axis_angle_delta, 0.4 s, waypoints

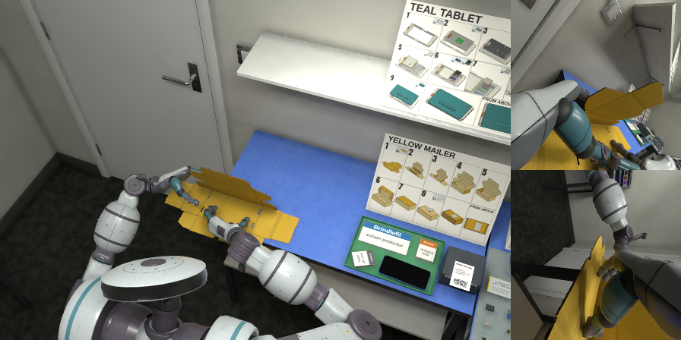R 671 58 817, 83 7 -55, -4 100 7, 104, tips 17 -5 153, 27 121 154, 6 119 155. L 714 171 876, -22 -96 -19, -97 23 -4, 85, tips 21 -5 153, 30 -109 155, 6 -112 154. Base. Camera -277 -493 2487, 56 25 -79, 34 -94 -6

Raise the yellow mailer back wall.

right position: 0.1 0.0 -0.7; rotation: -0.32 0.95 0.00 0.6; gripper: 10.2; thumb: 0.4 0.3 0.1; index: 0.3 -0.1 0.0; middle: 0.0 0.1 0.0
left position: -0.8 0.0 -0.3; rotation: 0.91 -0.40 -0.07 0.7; gripper: 8.4; index: 0.0 0.0 0.0; middle: 0.0 0.4 0.0
base: 0.0 0.0 0.0
